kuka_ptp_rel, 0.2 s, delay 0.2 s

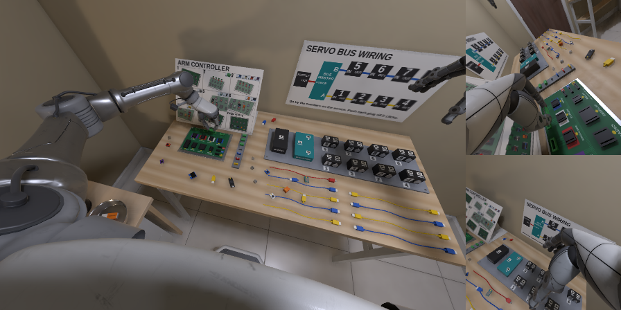R joints 55 94 -44 98 -71 57 -166, 584 -366 389, -5 29 -95, 99 17 0, 104, tips 9 -10 133, 25 112 135, 6 113 135, -11 113 131. L joints 51 56 -54 88 107 -62 -60, 644 255 79, 0 -4 -100, -4 100 -4, 6, tips 16 -35 133, 17 -66 135, 7 -48 68, -11 -46 60. Torso joints 763. Base. Head 14 54. Camera 126 17 651, 56 14 -82, 25 -97 0

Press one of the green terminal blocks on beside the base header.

R: PTP_REL {A1 -0.02, A2 0.04, A3 0.02, A4 0.00, A5 0.05, A6 -0.01, A7 -0.03}
L: PTP_REL {A1 0.67, A2 -0.58, A3 -0.18, A4 -6.69, A5 2.02, A6 -2.35, A7 -5.81}
L: GRIP(0.0)
